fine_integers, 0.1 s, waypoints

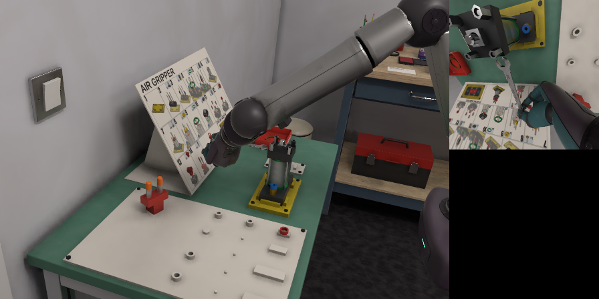R 651 -6 132, 68 -72 -12, -8 8 -99, 0, tips 16 41 124, 16 54 125, 6 45 63, -10 43 56, -22 42 51. Base. Camera 344 881 588, 27 -85 -46, -94 -33 6
65106,-643,13233,-7588,18967,-16874,0,1607,4138,12393,1639,5370,12491,616,4468,6326,-1027,4305,5606,-2202,4206,5065,0,0,0

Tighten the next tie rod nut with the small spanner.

64361,-753,13116,-7964,18898,-17378,0,1660,5231,11997,1856,4122,12023,612,4469,6315,-1060,4251,5573,-2166,4204,5059,-5,5,7
